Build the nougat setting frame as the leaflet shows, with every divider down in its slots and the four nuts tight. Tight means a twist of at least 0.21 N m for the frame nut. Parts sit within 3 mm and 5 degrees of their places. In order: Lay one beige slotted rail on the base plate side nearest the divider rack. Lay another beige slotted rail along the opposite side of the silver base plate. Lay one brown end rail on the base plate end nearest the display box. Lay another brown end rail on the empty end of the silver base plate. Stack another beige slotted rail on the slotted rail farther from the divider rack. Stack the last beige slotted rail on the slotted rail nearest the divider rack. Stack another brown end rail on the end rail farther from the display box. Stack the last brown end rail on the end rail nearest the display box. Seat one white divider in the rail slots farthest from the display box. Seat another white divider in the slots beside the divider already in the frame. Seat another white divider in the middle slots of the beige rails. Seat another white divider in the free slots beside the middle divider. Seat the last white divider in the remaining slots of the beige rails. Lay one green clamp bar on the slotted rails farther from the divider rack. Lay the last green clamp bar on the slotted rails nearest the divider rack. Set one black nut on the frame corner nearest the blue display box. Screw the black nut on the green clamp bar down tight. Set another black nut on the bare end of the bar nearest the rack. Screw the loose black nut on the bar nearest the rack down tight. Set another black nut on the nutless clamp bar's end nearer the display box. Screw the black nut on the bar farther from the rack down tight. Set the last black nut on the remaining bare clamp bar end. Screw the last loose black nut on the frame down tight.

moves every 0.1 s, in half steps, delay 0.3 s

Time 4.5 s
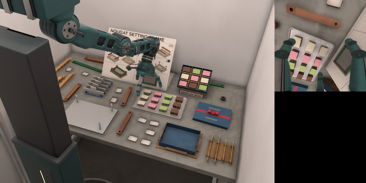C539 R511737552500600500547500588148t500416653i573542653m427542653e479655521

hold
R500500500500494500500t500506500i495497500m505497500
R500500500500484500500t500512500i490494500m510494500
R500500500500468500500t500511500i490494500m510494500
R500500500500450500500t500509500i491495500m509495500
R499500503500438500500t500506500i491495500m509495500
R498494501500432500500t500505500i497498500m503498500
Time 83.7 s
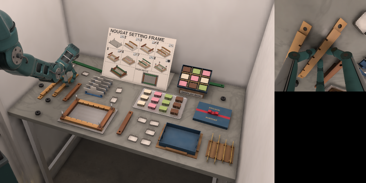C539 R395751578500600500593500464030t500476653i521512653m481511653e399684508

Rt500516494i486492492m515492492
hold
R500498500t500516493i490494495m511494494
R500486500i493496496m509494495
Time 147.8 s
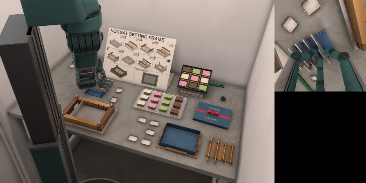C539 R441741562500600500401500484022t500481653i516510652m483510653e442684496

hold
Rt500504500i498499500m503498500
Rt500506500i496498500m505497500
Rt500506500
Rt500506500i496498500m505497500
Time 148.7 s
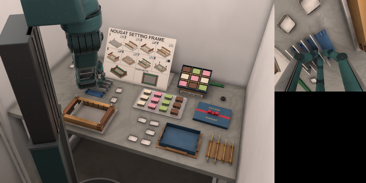C539 R440743562500600500401500484009t500489653i512507652m489506653e442684496

Rt500504497i494497497m505497497
Rt500507495i490494494m509495494
R500498500
R501486498i491495495
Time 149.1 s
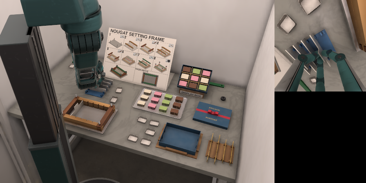C539 R440743562500600500401500484003t500492653i511506653m493504653e442684496

R501470498
R499452496
R497440491498498499500
R491442476498490499500
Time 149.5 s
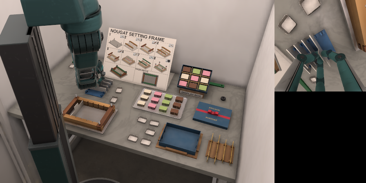C539 R440740562500600501401500484001t500493652i510506652m493504652e442684495

R487450462500478500500
R487462449500460500500
R485474442498444499500
R485484438498436499500
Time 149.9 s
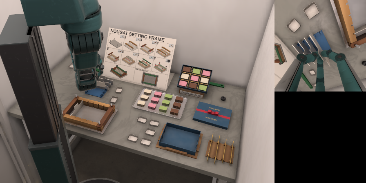C539 R439728557500600500403500476001t500493652i510506652m493504652e442686492

R485490438500434500500
R483496437500432500500
R481500435500430500500
R481500435499430502500
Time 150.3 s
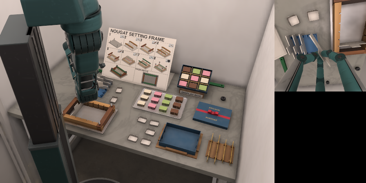C539 R436724544500600500423501436001t500493652i510506652m493504652e445692477

R484502434499432502500
R483504436498434499500
R485504438498436499500
R487508445499444502500
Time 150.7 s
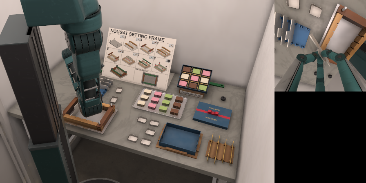C539 R432724530500600500465501406001t500493652i510506652m493504652e452696460

R487514451499452502500
R487518456499466502500
R490522461499480502500
R494526473
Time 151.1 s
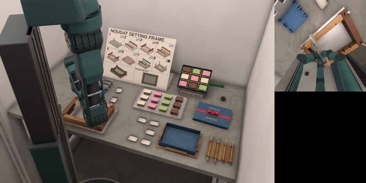C539 R428725518501600500507500400001t500493652i510506652m493504652e459696448

R496526486
R499516496
R500506500
hold
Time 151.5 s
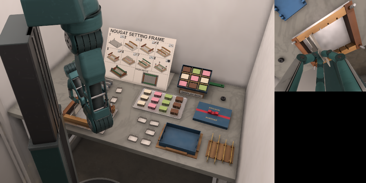C539 R427731512500600500516500401001t500493652i510506652m493504652e463695441

hold
R499502502498500499500
R499506504496498501500
R499508504
R499510502
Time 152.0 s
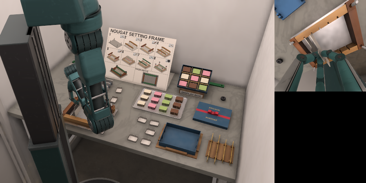C539 R427731512500600500516500401001t500493652i510506652m493504652e463695441

R500510500
R501510498
R500510500
R500512500
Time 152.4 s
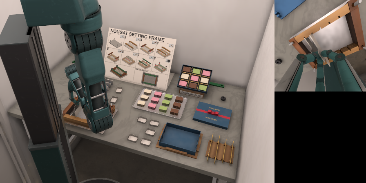C539 R427733512500600498517498401001t500493652i510506652m493504652e463695442

hold
hold
R500500500
hold
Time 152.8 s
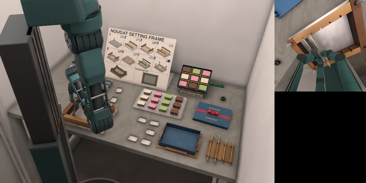C539 R427736512500600498517498401001t500493652i510506652m493504652e463695441

R500502500
R500510500
R500518500
R500522500498502499500
R499522502
R499518502
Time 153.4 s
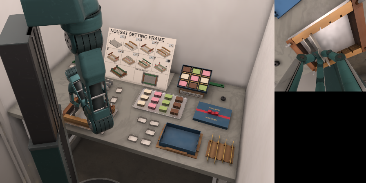C539 R427737512500600498517498401001t500493652i510506652m493504652e463695441

R500514500
hold
R500502500t500506497
hold
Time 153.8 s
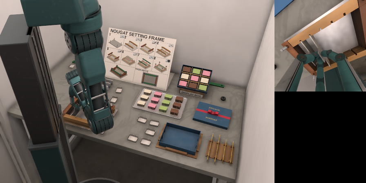C539 R427742512500600497516497401000t500493652i510506652m494503652e463695441

hold
Rt500505498i494496497m505497497
Rt500502499i498499499m502499499
Rt500499500i500500499m499500500
Rt500499500i501500500
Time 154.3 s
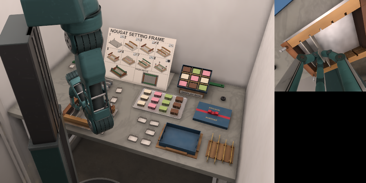C539 R427742512500600498516498401002t500493652i511506652m493504652e463695441

Rt500498500i501501500m499501500
Rt500498500i502501500m498501500
Rt500493500i505503500m495503500
Rt500490500i507504500m493504500
Rt500492500i504503500m494504500
Rt500496500i501501500
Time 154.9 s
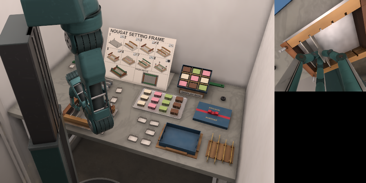C539 R427742512500600497516497401007t500490652i513507652m491505652e463695441

R500498500i498499500
R501486498
R503474499
R503466505
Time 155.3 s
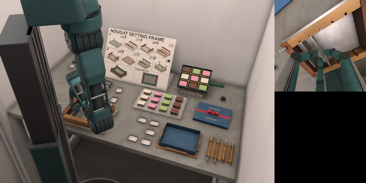C539 R427742512500600497516497401021t500481652i518510652m485509652e463695441

R504464514
R506468532500508500500
R511478550500520500500
R514486559500538500500
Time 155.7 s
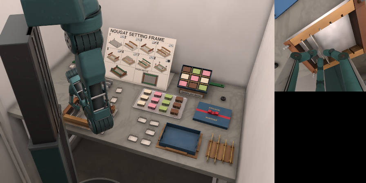C539 R427736513500600498516498401020t500481652i516509652m484509652e462695442

R517490563501554498500
R519494563501562498500
R519498563501564498500
R520498566501564496500
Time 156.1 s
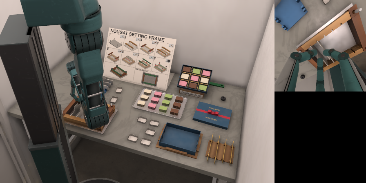C539 R430732523499600498496498400020t500481652i516509652m484509652e456696453

R522498568501566496500
R520500568501566498500
R520500568501566498500
R520500568503564497500
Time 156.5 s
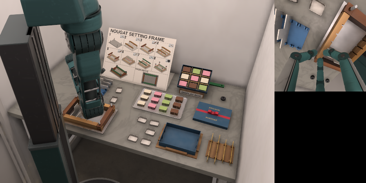C539 R434731538499600498450498414020t500481652i516509652m484509652e449694468

R520502568503564497500
R518502561501560498500
R517504558500552500500
R515508556502538501500
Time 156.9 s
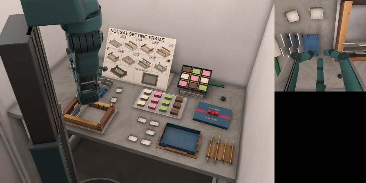C539 R438732552500600499415500448020t500481652i516509652m484509652e444689485

R514512553503526499500
R509514537501514498500
R506514519500504500500
hold
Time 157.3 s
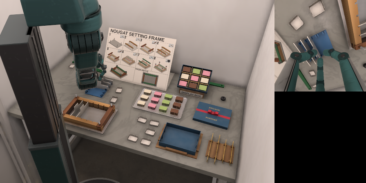C539 R442733565500600500402500480020t500481652i516509652m484509652e443681500

R502502501
R500500500
hold
R500502500
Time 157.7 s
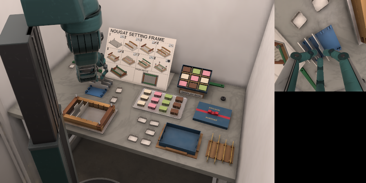C539 R443736569500600500401500484020t500481652i516509652m484509652e443680502

R498512499
R499524497
R499526497
R498524499
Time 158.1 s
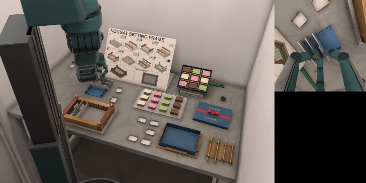C539 R443737569500600500401500484020t500481652i516509652m484509652e443680502

R498520499
R500516500
R500510500
hold
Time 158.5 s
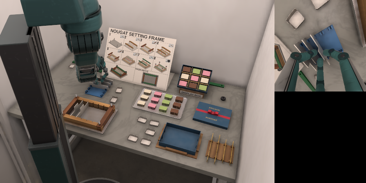C539 R443742569500600500401500484020t500481652i516509652m484509652e442679502

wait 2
Rt500505500i496498500m504498500
hold
Rt500505500i496498500m504498500
Rt500505500i496498500m504497500
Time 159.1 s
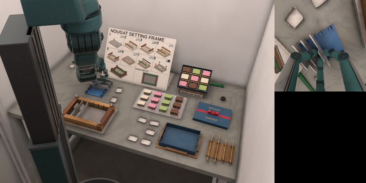C539 R443743569500600500401500484019t500482653i515509652m485509652e442679502

Rt500505500i496498500m504498500
Rt500505500i496498500m504497500
Rt500501500i500500499m505497500
Rm505497500
